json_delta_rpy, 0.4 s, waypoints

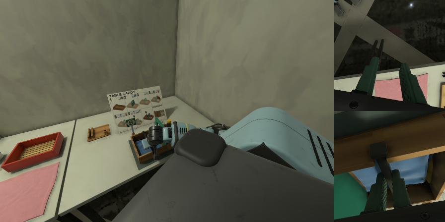R 440 -355 60, 46 -18 -87, 36 93 0, 11. L 407 322 267, 0 0 -100, 69 73 0, 33. Base. Head -50 33. Camera 71 -68 611, 54 -64 -55, -77 -64 0

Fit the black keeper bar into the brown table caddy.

{"right": {"position": {"x": -0.4, "y": -0.2, "z": -5.9}, "rotation": {"roll": 0.0, "pitch": -0.1, "yaw": 0.0}, "grip": 0.00}, "left": {"rotation": {"roll": 0.0, "pitch": 0.1, "yaw": 0.0}}, "base": {"forward": 0.1, "left": -0.2, "turn_left": 0.0}, "head": {"pan": 0.1, "tilt": 0.0}}
